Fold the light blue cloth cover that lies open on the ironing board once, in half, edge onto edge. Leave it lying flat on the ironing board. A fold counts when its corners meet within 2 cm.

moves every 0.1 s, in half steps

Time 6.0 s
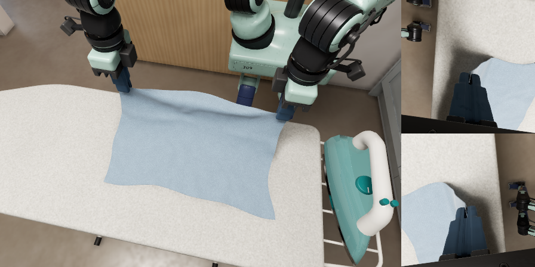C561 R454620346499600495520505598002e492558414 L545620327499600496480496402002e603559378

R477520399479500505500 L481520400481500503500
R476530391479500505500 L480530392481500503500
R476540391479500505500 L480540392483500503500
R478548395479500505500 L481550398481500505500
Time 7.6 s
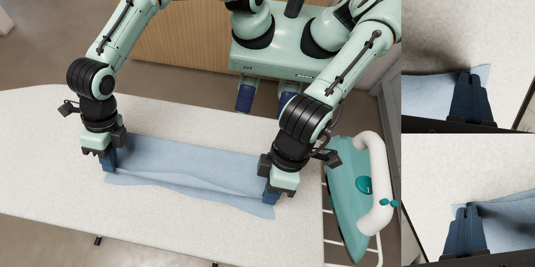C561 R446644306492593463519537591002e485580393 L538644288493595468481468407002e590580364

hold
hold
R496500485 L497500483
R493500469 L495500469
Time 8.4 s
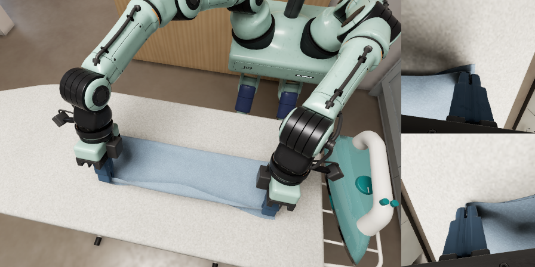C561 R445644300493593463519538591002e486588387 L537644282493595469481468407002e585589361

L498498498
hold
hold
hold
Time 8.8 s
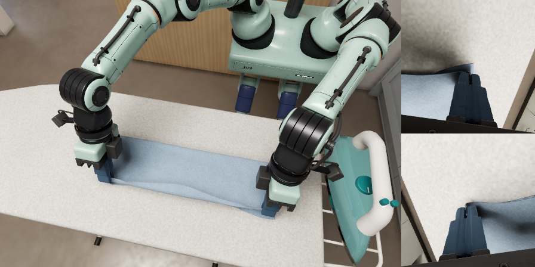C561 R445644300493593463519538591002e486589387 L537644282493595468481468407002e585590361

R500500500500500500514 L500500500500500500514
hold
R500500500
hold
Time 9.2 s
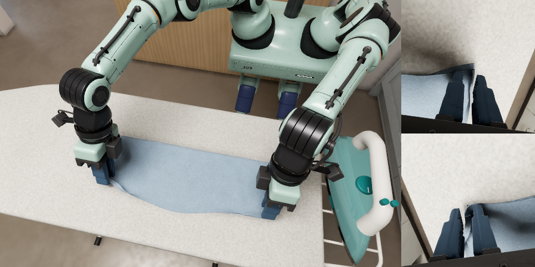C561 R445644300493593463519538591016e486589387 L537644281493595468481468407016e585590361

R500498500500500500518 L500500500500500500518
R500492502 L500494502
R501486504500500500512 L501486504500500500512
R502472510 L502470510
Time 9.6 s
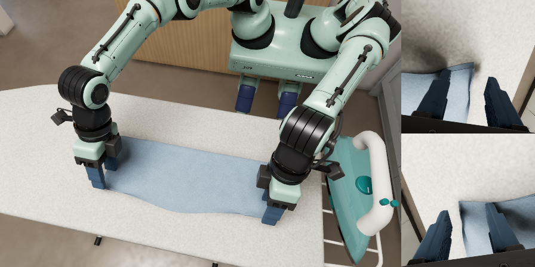C561 R445642300493593463519538591046e486588387 L537642282493595468481468407046e585589361

R505458517 L504456515
R505436523 L505436521
R508422530 L506422527
R508414540 L510416540
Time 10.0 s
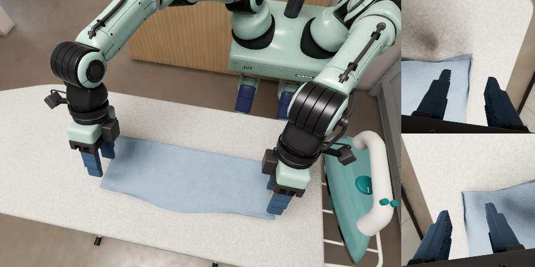C561 R446631304493593463519538591046e487582391 L537631286493595468481467407046e587583363

R512420550 L510420550
R512434554 L514434555
R512452550 L510452550
R507472533 L507474533
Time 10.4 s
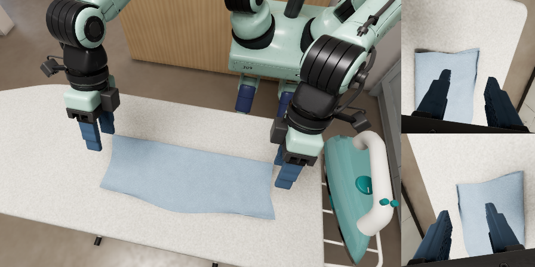C561 R448619314492593463519538591046e488570400 L539619295493594468481467407046e592571369

hold
L502498502
hold
hold
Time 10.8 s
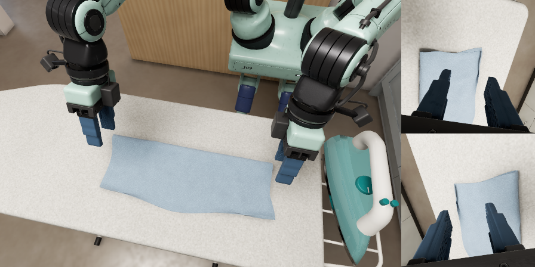C561 R448619315493593463519538591046e488568402 L540619296493595468481468407046e593569371

hold
hold
hold
hold
hold
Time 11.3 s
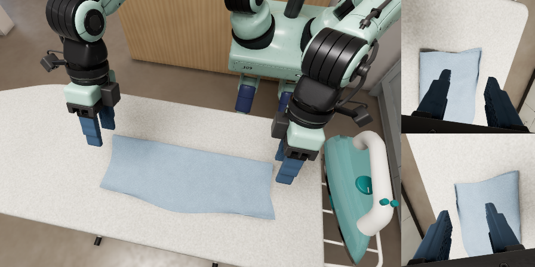C561 R448619314493593463519538591046e488568402 L540619296493595468481468407046e593569371

hold
hold
hold
hold
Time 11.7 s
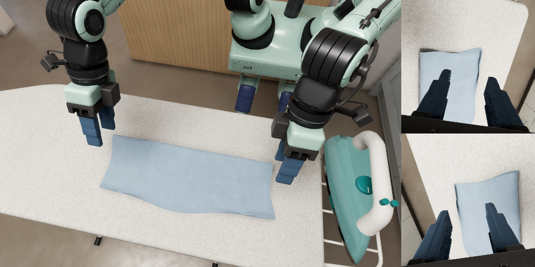C561 R448619314493593463519538591046e488568402 L540619296493595468481468407046e593569371

hold
hold
hold
hold
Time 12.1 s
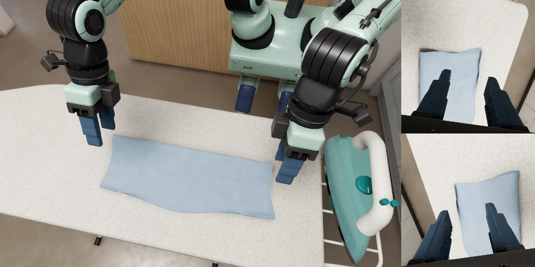C561 R448619315493593463519538591046e488568402 L540619296493595468481468407046e593569371

done
